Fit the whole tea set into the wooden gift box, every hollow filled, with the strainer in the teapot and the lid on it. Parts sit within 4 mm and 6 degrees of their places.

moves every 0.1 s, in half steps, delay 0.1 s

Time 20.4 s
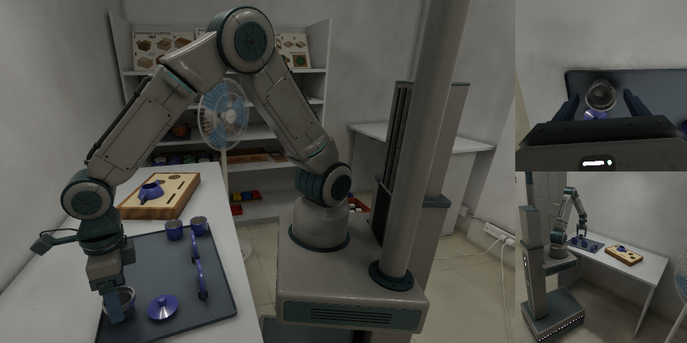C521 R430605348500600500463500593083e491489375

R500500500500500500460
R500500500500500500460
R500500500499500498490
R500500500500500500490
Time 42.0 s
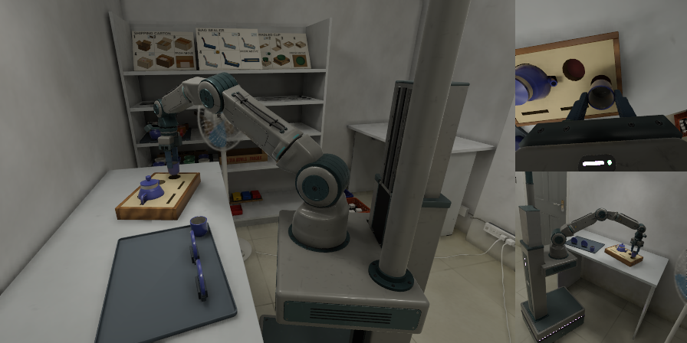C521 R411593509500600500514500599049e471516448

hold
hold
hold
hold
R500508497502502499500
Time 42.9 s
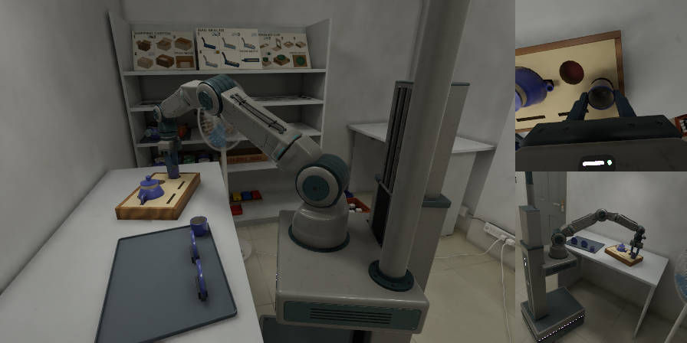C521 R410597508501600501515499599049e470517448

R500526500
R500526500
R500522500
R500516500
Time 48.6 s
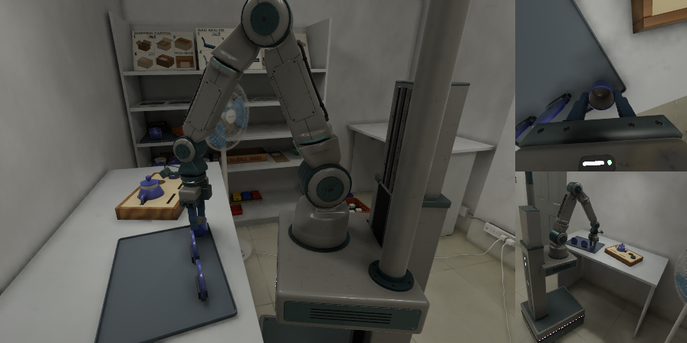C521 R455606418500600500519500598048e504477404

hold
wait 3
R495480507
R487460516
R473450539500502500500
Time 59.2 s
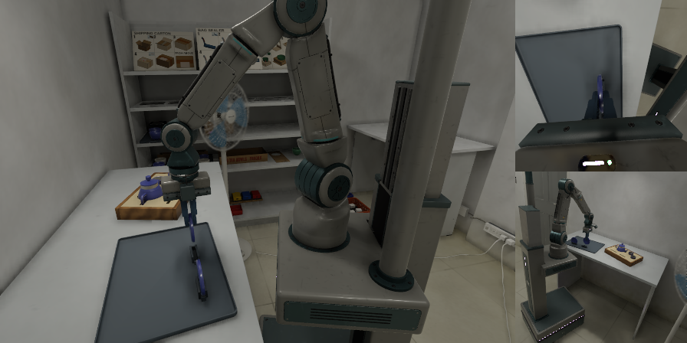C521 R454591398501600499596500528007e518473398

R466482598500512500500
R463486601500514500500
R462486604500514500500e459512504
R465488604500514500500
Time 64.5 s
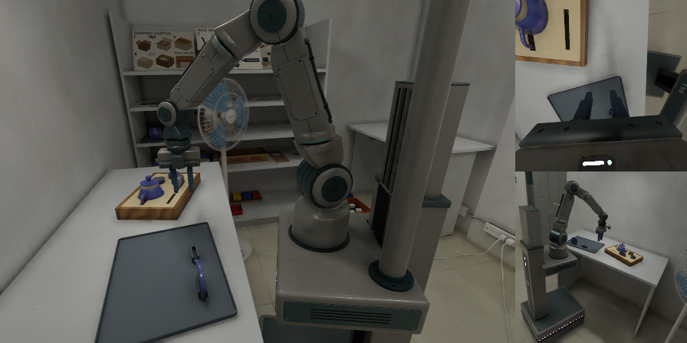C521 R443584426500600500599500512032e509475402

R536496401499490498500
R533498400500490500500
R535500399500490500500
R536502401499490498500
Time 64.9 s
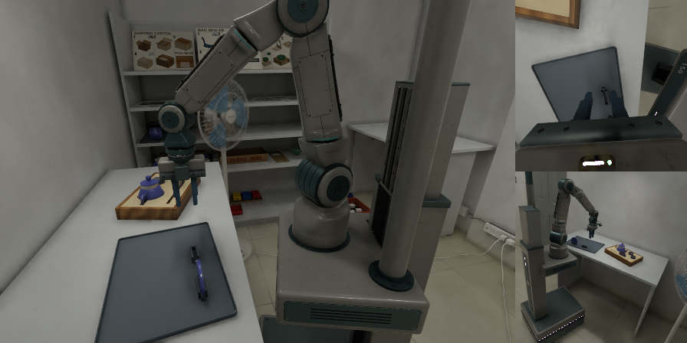C521 R451584404500600500598500519032e520472401

R536502401499490498500
R535504399499490498500
R532506396498490501500
R533510400498492501500
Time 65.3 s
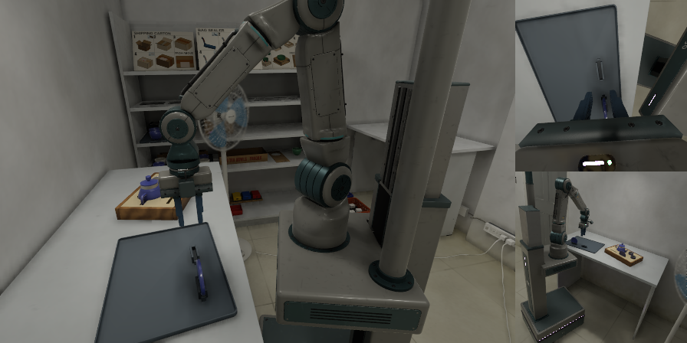C521 R459585382501600500596499527032e525472399

R535516406499494498500
R528520426499496498500
R516524454
R507522481
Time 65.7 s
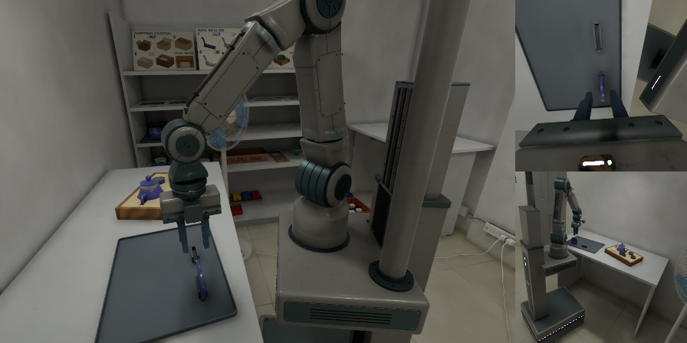C521 R466589364500600500595500530032e525472395

R502516493
R500508497
hold
hold
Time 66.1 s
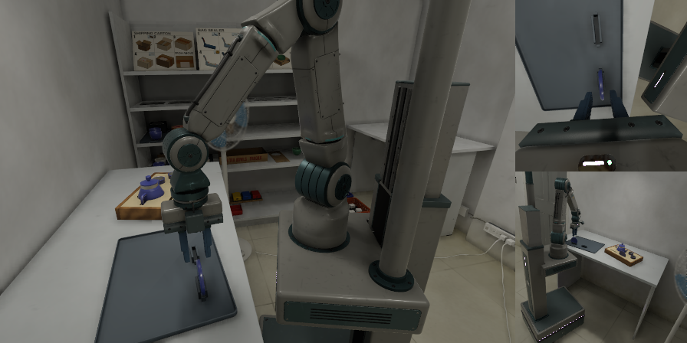C521 R466591362501600499595500530032e523473393

hold
R500520503
R500540503
R500544500
R500536500e478508471
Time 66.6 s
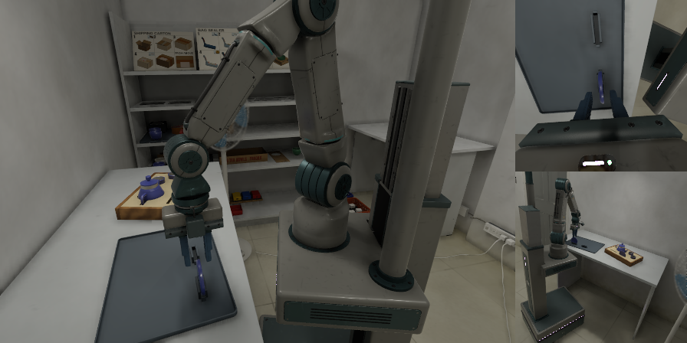C521 R466596363501600499595500530032e520473391

R501526502e486506478
R500516500e491504489
hold
R500502500
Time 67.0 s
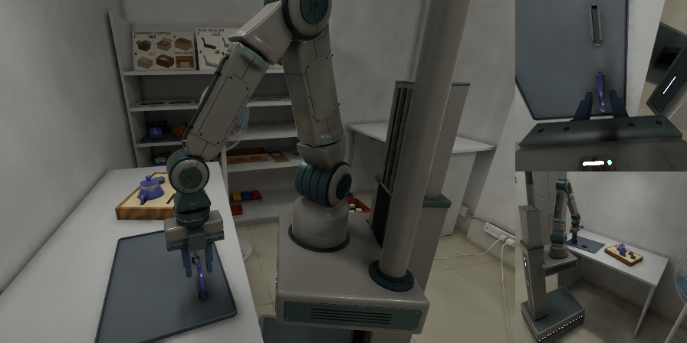C521 R466602363501600499595500530032e516475386

hold
R500500500500500500468
hold
hold
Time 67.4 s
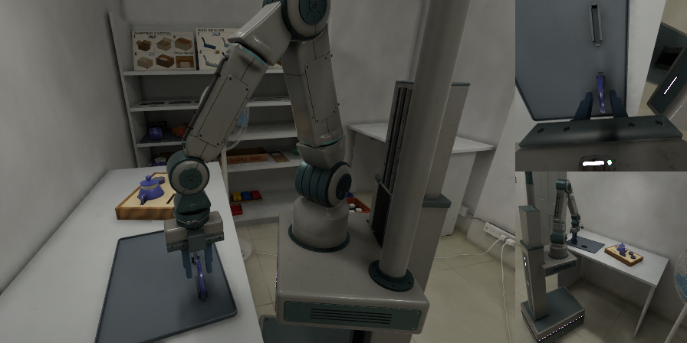C521 R466602363501600499595500530018e516475386

hold
hold
hold
R500476500
R498452504
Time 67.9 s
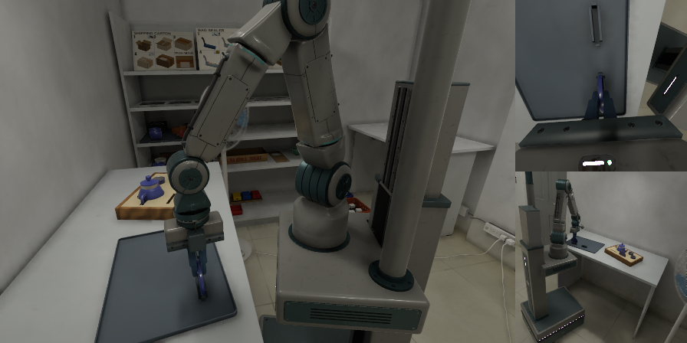C521 R466602363501600499595499530007e516475386

R488446523501502502500
R476456549501504502500
R466468574502508499500
R460476592502512499500
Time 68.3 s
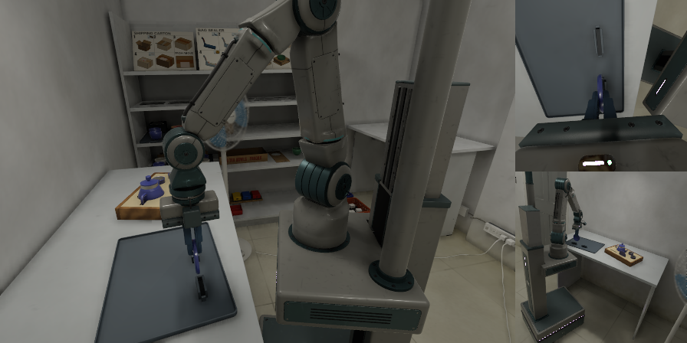C521 R463591370500600500596500528007e522473393

R456482599500512500500
R453484601500512500500
R453486601500514500500
R450488601501514502500
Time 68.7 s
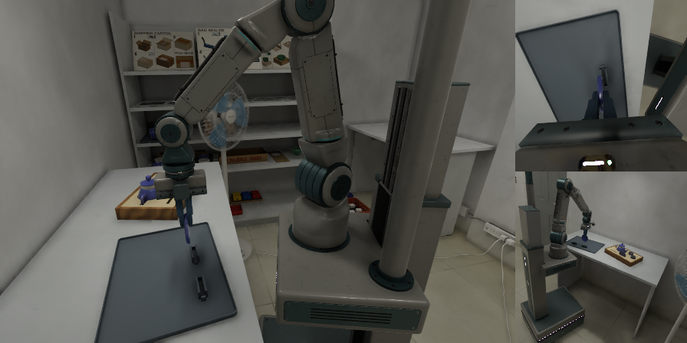C521 R453587391501600499598499519007e520472397

R453490601503512500500
R454494603502512499500
R454494603500514500500
R451492603501514502500
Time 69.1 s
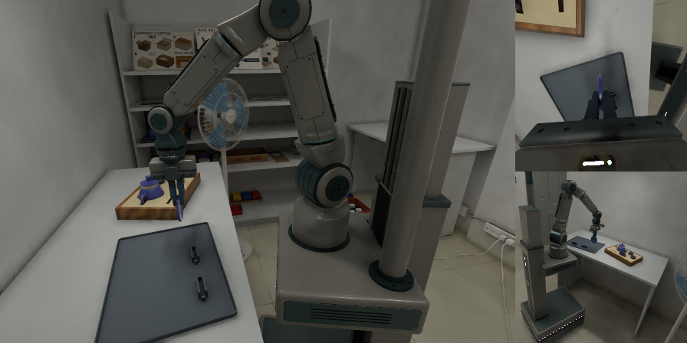C521 R442586413501600500600499509007e512474399

R450494601501514502500
R450496598501512502500
R451498600500512500500
R453502601500514500500
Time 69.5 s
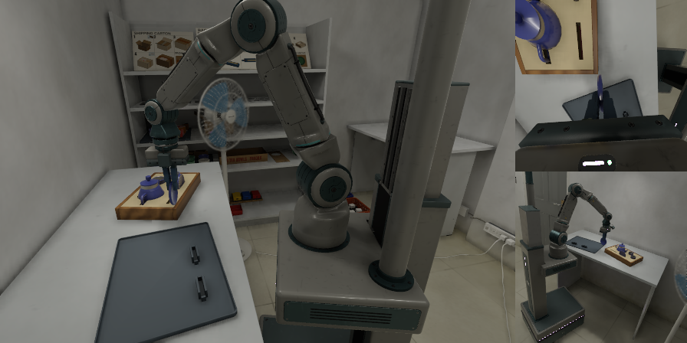C521 R431584435501600500600499500007e500479402

R454508600501512502500
R459512590501506502500
R471518562
R485524531500502500500
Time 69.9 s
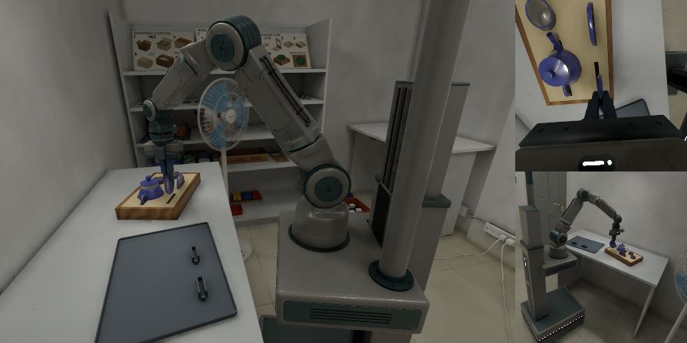C521 R422586455501600500600499493007e486487409

R495520510
R498514501501500502500
hold
hold
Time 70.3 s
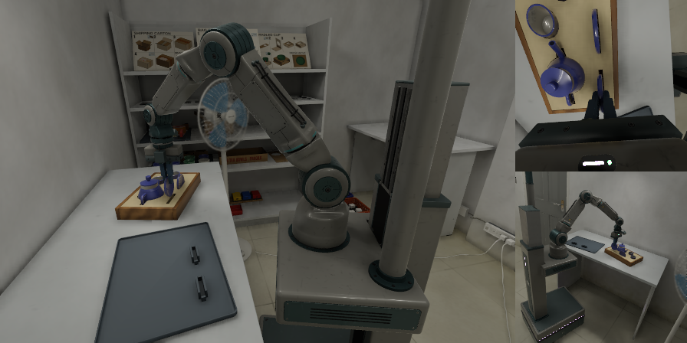C521 R421590458500600500600500492007e482490412

hold
hold
R502508499
R503518497
R503526500
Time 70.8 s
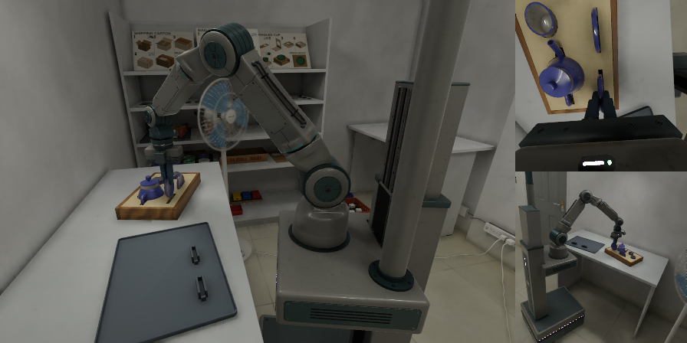C521 R421592457500600500600500492007e482490412

R501528502
R500530500499500498500
R500530500
R500522500
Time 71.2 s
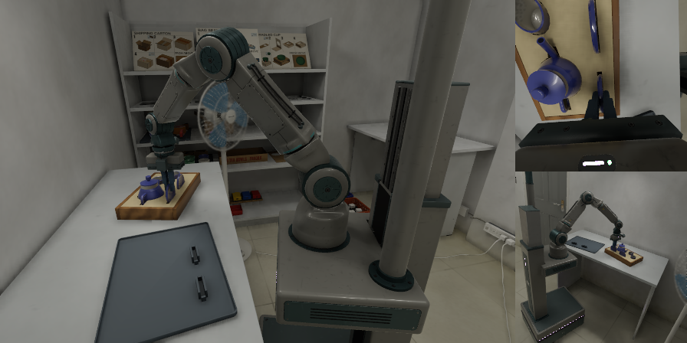C521 R421598457501600500600499492007e479492412

R502514499
hold
hold
R500504500500500500517
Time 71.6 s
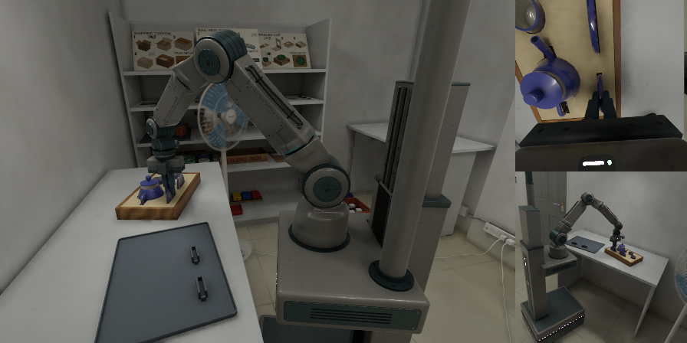C521 R421600457501600500600499492007e478493413

hold
hold
hold
R500494500
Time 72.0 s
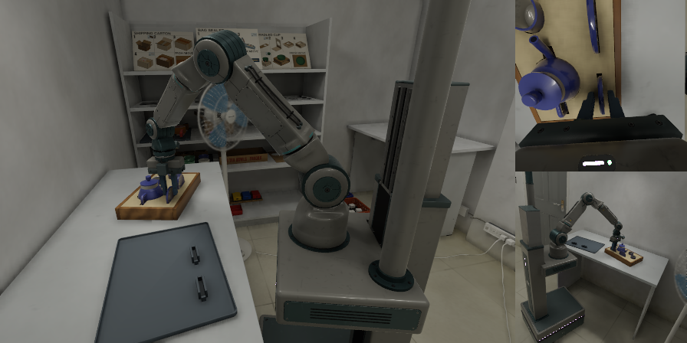C521 R421601457501600500600499492024e478493413

R500476500
R500454500
R503432500
R504416499
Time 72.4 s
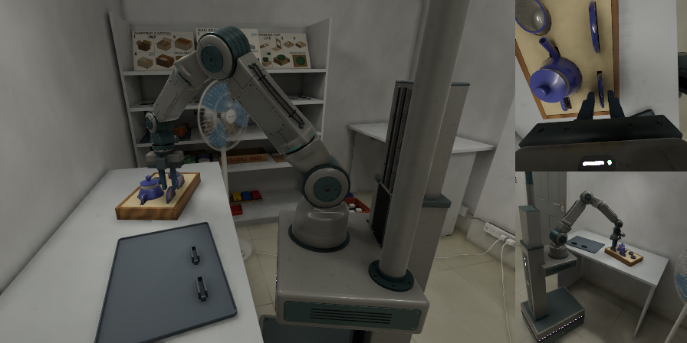C521 R421594457501600500600499492024e480491412

R513408494
R526408488
R547420481
R560438475500500500540
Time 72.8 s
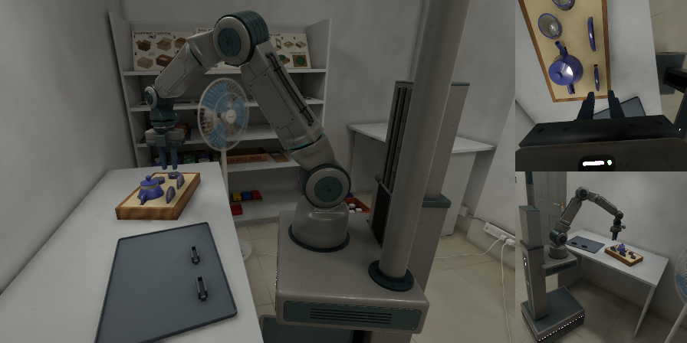C521 R425574456500600500600500492024e490484410

R557462475500500500540
R546482479499498498540
R525496489499500498540
R507500496499500498540
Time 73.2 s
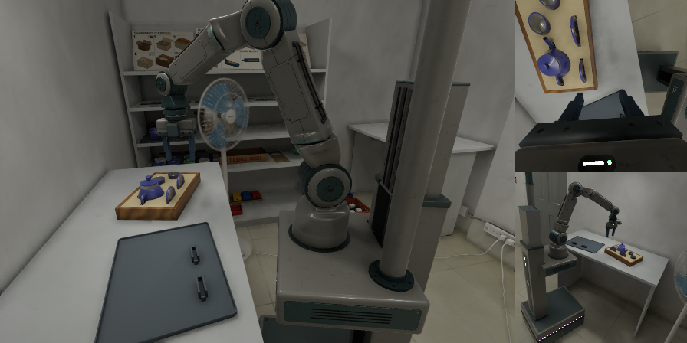C521 R437567451500600500600500493080e504477408

R500500500500500500515
hold
hold
hold
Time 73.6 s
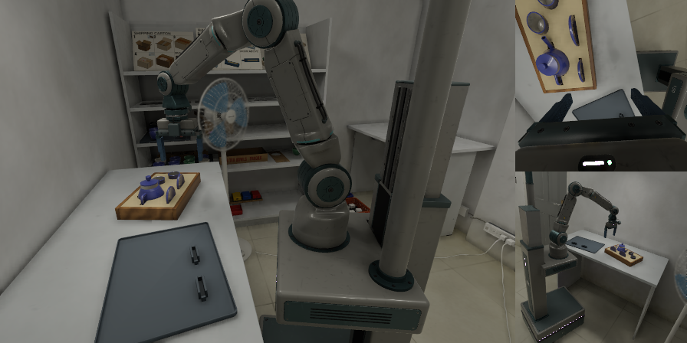C521 R437567451500600500600500492110e506476407

hold
hold
hold
hold
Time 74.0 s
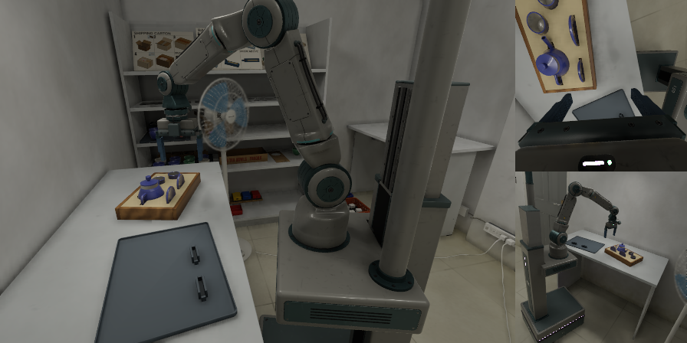C521 R437567451500600499600500492110e506476407

hold
hold
hold
hold
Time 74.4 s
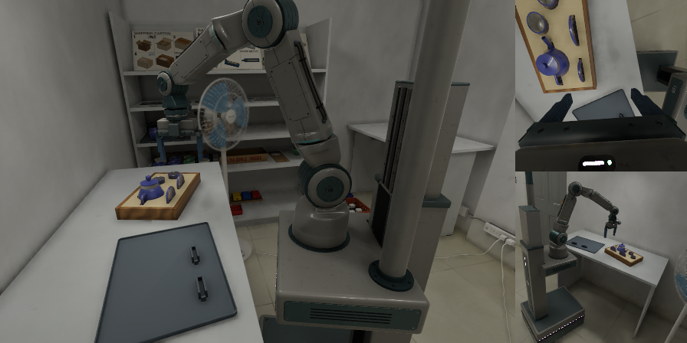C521 R437567451500600499600500492110e506476407

done
